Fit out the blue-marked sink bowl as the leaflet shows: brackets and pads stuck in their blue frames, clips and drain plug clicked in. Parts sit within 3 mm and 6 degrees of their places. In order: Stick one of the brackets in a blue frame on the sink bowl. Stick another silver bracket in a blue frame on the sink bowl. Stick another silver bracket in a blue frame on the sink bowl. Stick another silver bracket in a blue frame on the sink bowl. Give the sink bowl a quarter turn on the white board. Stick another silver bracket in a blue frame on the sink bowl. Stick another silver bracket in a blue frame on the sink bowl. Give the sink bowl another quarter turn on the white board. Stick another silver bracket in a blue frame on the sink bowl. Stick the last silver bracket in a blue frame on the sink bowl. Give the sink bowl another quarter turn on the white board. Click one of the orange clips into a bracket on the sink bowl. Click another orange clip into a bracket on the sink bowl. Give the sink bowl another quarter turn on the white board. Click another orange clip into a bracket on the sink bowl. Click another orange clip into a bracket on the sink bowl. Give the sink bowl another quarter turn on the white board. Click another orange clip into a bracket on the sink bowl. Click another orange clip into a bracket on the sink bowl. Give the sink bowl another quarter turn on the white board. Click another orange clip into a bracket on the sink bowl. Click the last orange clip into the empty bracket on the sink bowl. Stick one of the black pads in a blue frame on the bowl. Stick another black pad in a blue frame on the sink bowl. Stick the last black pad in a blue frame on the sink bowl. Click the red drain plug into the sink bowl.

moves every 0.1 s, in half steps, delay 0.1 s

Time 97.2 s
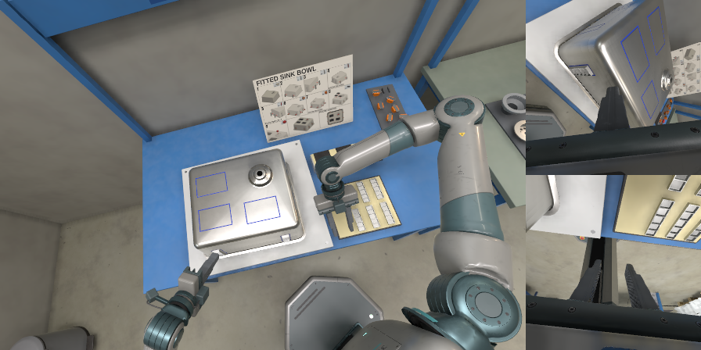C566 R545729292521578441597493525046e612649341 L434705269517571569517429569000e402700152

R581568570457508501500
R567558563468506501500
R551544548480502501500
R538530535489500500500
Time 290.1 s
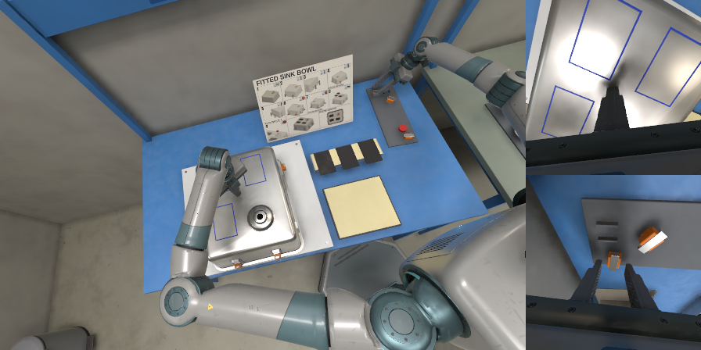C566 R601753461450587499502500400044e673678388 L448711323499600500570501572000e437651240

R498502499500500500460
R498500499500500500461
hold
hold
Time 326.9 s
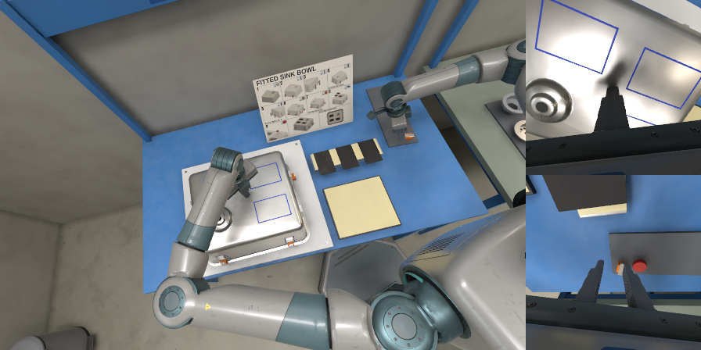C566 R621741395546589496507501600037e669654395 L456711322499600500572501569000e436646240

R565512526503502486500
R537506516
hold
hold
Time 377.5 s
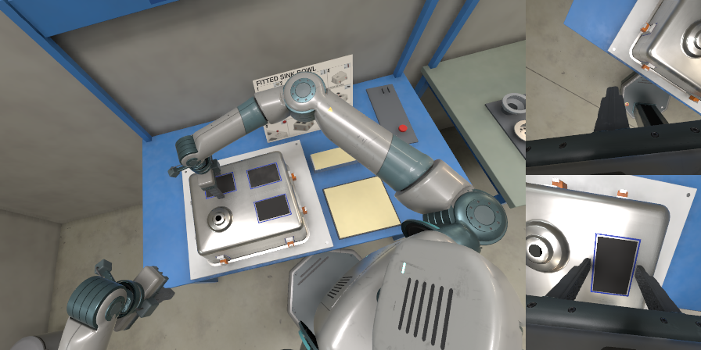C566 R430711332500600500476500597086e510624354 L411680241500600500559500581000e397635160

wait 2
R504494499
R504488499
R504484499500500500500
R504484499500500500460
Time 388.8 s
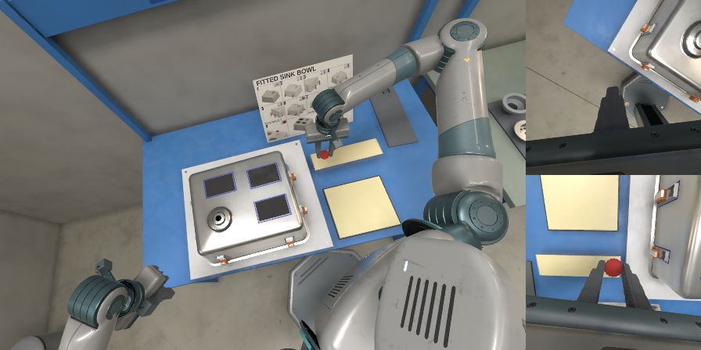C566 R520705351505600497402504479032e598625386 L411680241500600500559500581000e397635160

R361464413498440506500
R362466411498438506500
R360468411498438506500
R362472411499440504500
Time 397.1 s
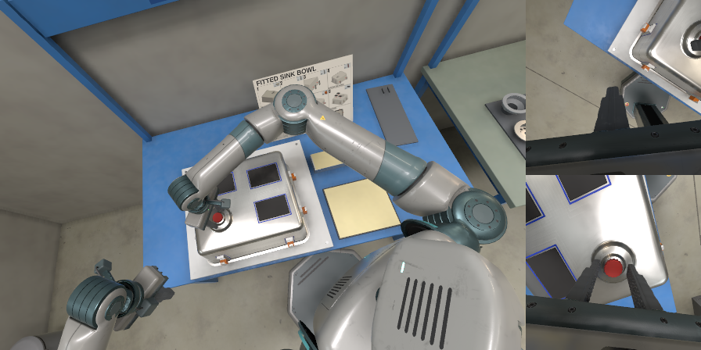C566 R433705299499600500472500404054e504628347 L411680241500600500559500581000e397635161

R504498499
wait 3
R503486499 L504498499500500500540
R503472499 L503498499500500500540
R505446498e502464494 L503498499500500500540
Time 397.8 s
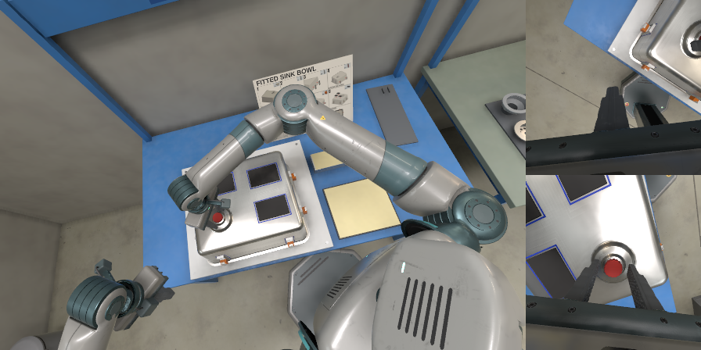C566 R433704299499600500472500404054e504627347 L411680241500600500559500581021e397635161

R510422495500500500526 L503498499500500500540
R523396489 L504498499500500500534
R537382481
R553382472
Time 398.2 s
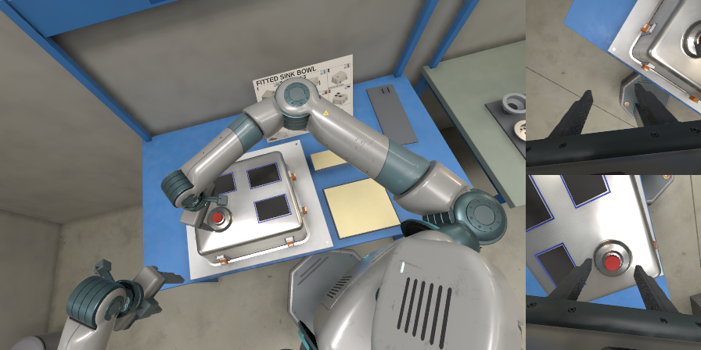C566 R435691298499600500472500404080e506617347 L411680241500600500559500581080e397635160

R564392464e526430503
R570414460
R568434461
R554456469
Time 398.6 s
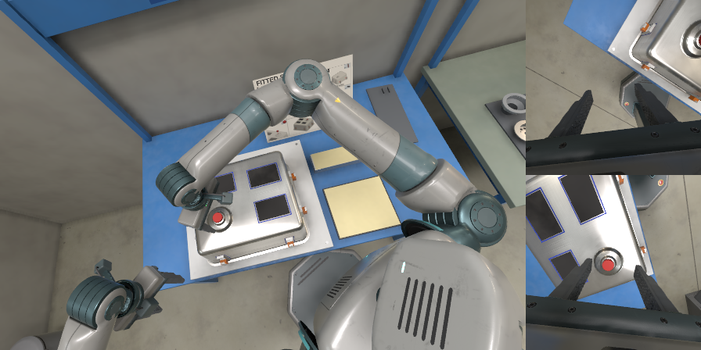C566 R444675293498600500472500404080e510607348 L411680241500600500559500581080e397635160

R540474478
R524488487
hold
hold
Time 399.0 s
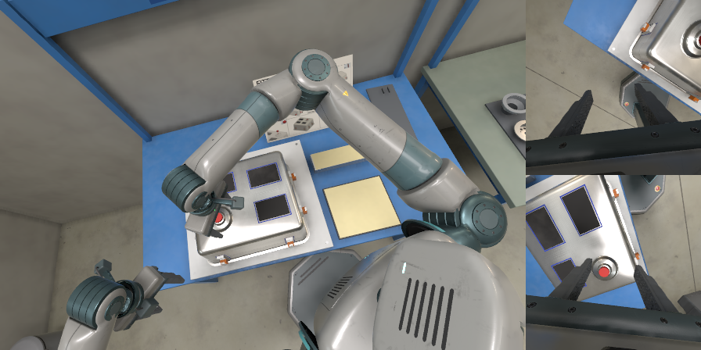C566 R450671289499600500472500404080e512604348 L411680241500600500559500581080e397635160

R504498499
hold
hold
hold
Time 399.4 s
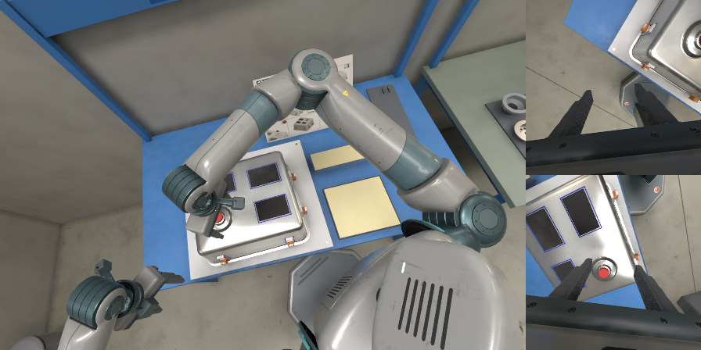C566 R450670289499600500472500404080e512604348 L411680241500600500559500581080e397635160

hold
hold
hold
hold
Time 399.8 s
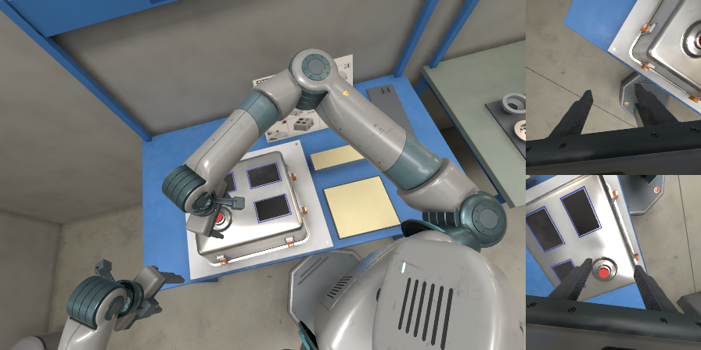C566 R450670289499600500472500404080e512604348 L411680241500600500559500581080e397635160

done
